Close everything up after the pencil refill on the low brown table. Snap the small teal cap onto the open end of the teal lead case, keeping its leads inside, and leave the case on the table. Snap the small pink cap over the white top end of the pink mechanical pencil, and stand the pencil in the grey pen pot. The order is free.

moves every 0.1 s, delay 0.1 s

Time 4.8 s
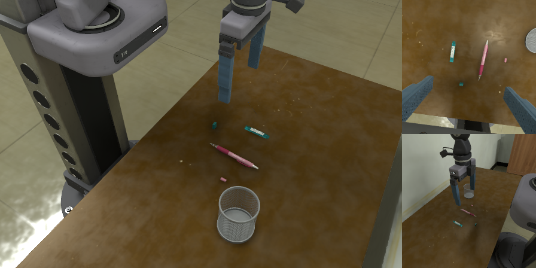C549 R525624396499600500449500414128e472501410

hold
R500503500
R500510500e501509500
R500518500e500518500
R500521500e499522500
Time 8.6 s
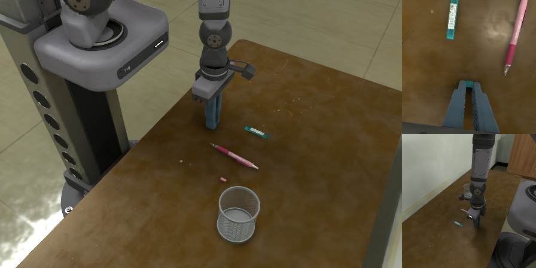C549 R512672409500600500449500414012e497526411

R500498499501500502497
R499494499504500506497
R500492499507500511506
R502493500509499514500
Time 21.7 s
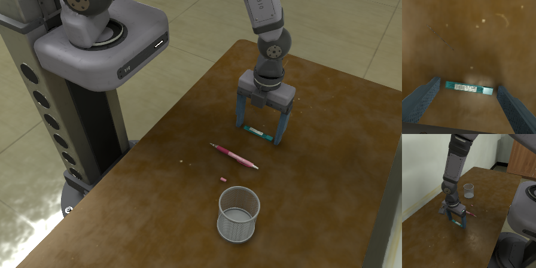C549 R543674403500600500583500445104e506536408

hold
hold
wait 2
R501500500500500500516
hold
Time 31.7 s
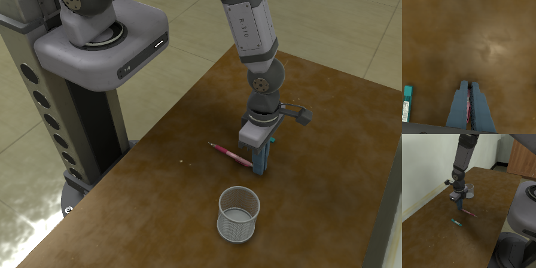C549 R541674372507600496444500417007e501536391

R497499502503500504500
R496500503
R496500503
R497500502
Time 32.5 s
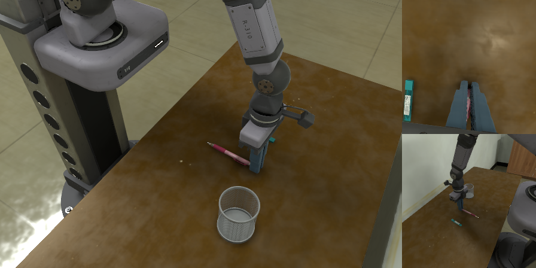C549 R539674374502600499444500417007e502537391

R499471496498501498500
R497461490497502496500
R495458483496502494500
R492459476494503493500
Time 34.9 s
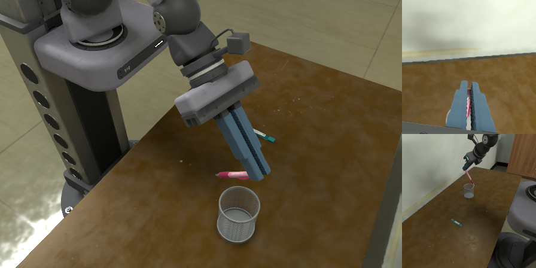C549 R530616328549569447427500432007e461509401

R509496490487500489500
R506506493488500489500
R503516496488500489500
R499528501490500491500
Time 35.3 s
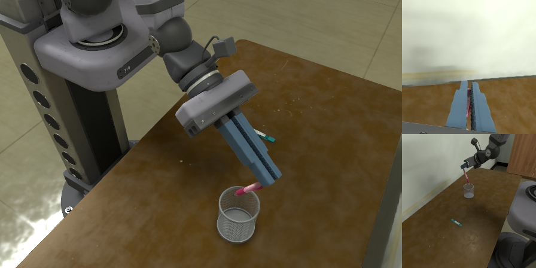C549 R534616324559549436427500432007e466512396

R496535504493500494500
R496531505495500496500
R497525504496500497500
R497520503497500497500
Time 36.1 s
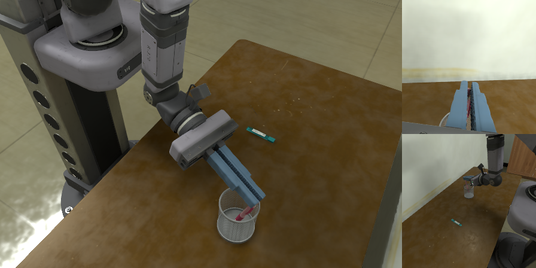C549 R531636327565531431427500432007e488537373

R493503508493500494500
R493502508493500493500
R493503509493500494500
R493505507494500495500
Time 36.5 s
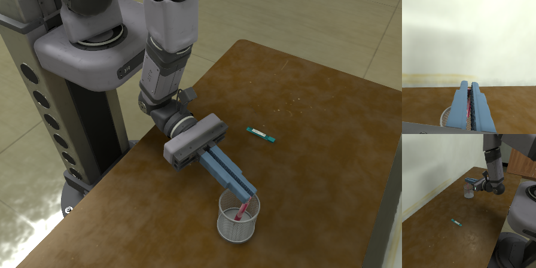C549 R528638331567517428427500432007e494550367

R495507506496500497500
R496509504498500498500
R497510503
R498510502502500501500
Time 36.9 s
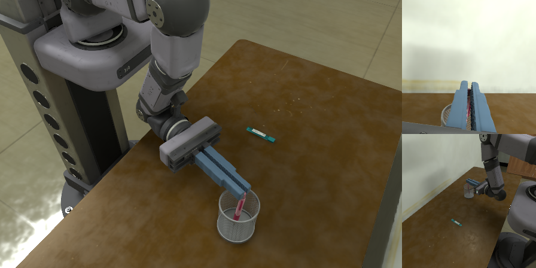C549 R526638333568506427427500432007e497562364

hold
R499511501503500503500
hold
R499510501
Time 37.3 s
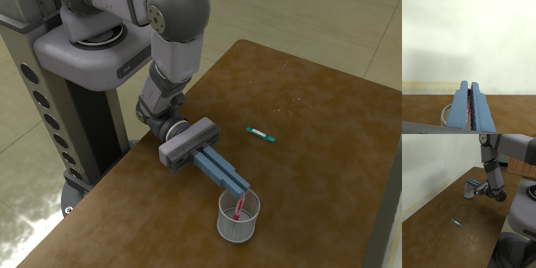C549 R526638333568504427427500432007e497564364

R500507501
R500503501
R500500499504500503500
R501497498503500503500
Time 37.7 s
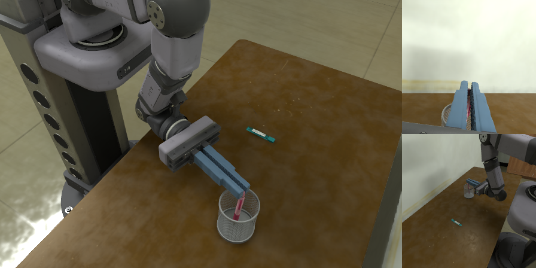C549 R526638333568507427427500432007e497563364

R501497499
R501496500
hold
hold
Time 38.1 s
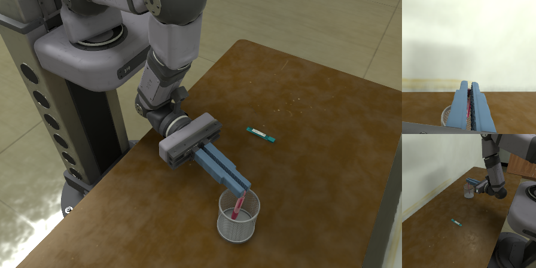C549 R526636333568510427427500432007e496558365

hold
R504501496505500504500
R507502492510500508500
R507503491512500511500
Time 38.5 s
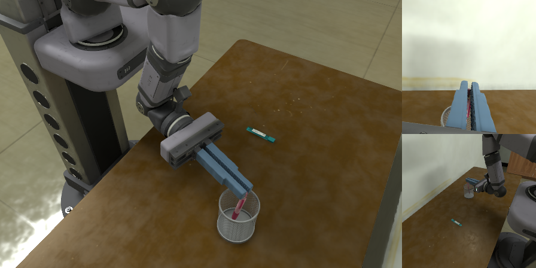C549 R527636332567516428427500432007e495555366

R507506492512500511500
R507507492512500511500
R508508491512500511500
R508509491512500510500
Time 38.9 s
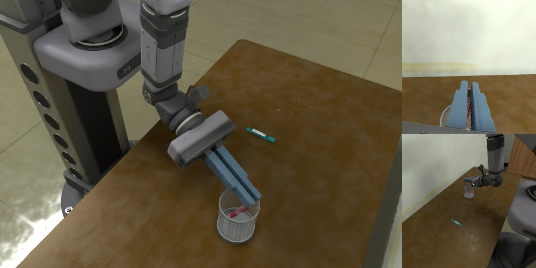C549 R530639328563538432427500432007e488537373

R507510492511500509500
R505506495507500506500
R502502498
hold
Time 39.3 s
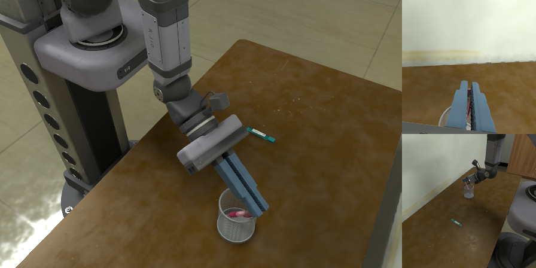C549 R533642325558553438427500432007e484529377

hold
R500500500500500500540
R500500500500500500540
R500500500500500500535
hold
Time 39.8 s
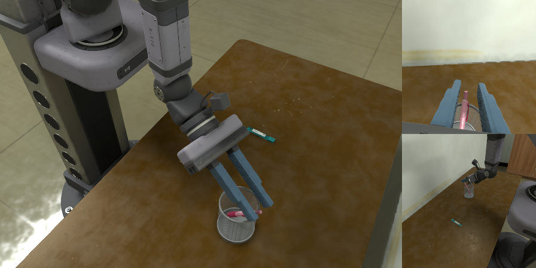C549 R533642325558553438427500432045e483529378

R498500501
R493494507501500501500
R488486514502500502500
R485478517505500505500
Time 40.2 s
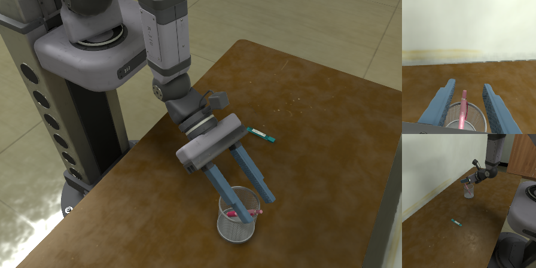C549 R532641326558554438427500432050e482527379

R486473516508500508500
R487468514511500509500
R489467513511500510500
R492470508509500509500
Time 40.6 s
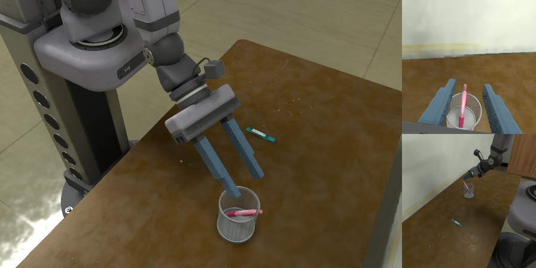C549 R526630333552565445427500432050e468513394

R497476505507500506500
R499487502505500503500
hold
hold
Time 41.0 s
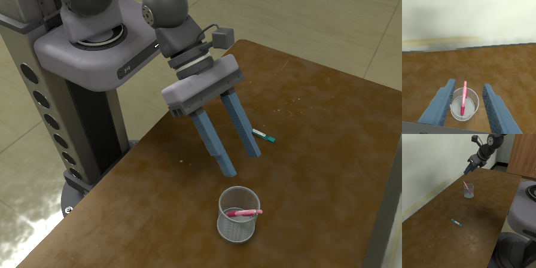C549 R523620336545575452427500432050e457508405

R500500500
hold
hold
hold
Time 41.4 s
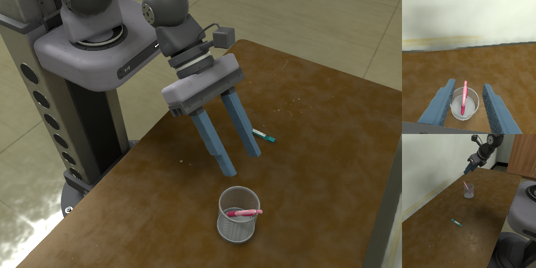C549 R523620336545575452427500432050e457508406

hold
hold
hold
hold
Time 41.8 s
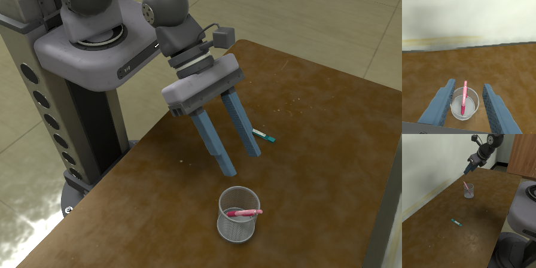C549 R523620336545575452427500432050e457508406

done
